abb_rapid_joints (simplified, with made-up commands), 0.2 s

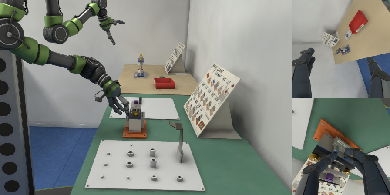R joints -24 -28 99 -63 -57 -57, 376 -201 893, 48 5 -88, -46 87 -20, 20, tips 0 -20 146, 12 17 147, -12 17 147. L joints 35 -4 130 0 -106 0, 468 491 1190, 71 50 -49, -41 -28 -87, 126, tips 0 75 145, 12 -74 147, -12 -74 147. Torso joints 826. Base. Camera 160 -1295 1282, 27 92 -28, 96 -27 4
T_ROB_R: MoveAbsJ [-24.1,-27.7,99.2,-62.5,-57.0,-56.6], v10, fine, tool0;
T_ROB_R: g_MoveTo 20.3;
T_ROB_R: Set_thumb [0.0,-20.0,146.0];
T_ROB_R: Set_index [11.5,17.5,146.7];
T_ROB_R: Set_middle [-11.5,17.3,146.8];
T_ROB_L: MoveAbsJ [34.7,-3.7,129.6,-0.1,-105.7,0.1], v10, fine, tool0;
T_ROB_L: g_MoveTo 126.1;
T_ROB_L: Set_thumb [0.0,75.2,145.4];
T_ROB_L: Set_index [11.5,-74.1,146.5];
T_ROB_L: Set_middle [-11.5,-74.1,146.5];
Set_torso [825.7];
Set_base [0.0,0.0,0.0];

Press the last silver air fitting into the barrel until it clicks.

T_ROB_R: MoveAbsJ [-23.7,-26.8,96.0,-63.4,-55.3,-54.8], v80, fine, tool0;
T_ROB_R: g_MoveTo 18.5;
T_ROB_R: Set_thumb [0.0,-17.6,145.0];
T_ROB_R: Set_index [11.5,18.2,146.8];
T_ROB_R: Set_middle [-11.5,17.0,146.8];
T_ROB_L: MoveAbsJ [34.5,-3.5,129.5,-0.2,-105.8,0.3], v10, fine, tool0;
Set_base [0.2,0.0,0.0];
